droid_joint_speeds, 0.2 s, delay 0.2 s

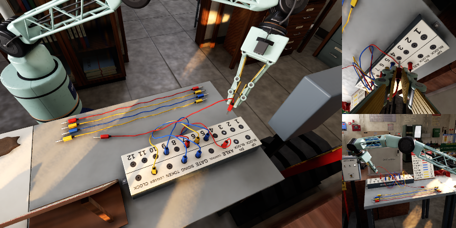R joints 32 62 34 -31 99 -65, 775 -668 207, -48 -31 -82, 54 -84 1, 13. Torso joints 15. Base. Camera 361 -997 700, 27 56 -79, 93 -38 5

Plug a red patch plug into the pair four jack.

[0.11, -0.03, 0.19, -0.01, -0.19, 0.00, 1.00, 0.000, 0.000, 0.000, 0.00]
